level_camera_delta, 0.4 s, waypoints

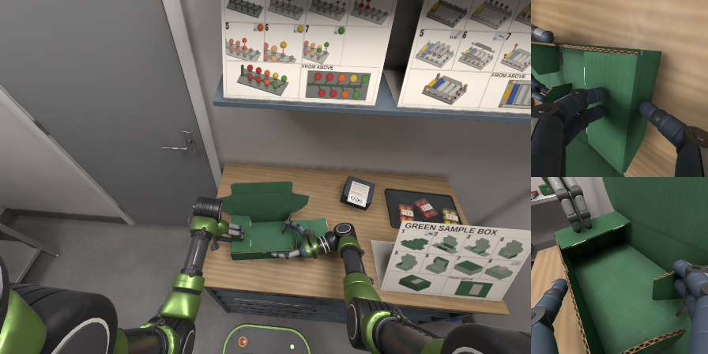R 65 881 361, -85 36 38, 43 6 90, 122, tips 0 -69 146, 12 68 146, -12 72 145. L -115 872 360, 53 85 2, -85 53 -3, 37, tips 0 30 144, 12 -23 145, -12 -23 145. Base. Head 5 53. Camera 1832, 0 80 60, 100 0 0

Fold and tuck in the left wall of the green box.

R499510497492500502497t500501500i500498500m500496501 L503500503500500500505t500500501i500494501m500494502 B500500499
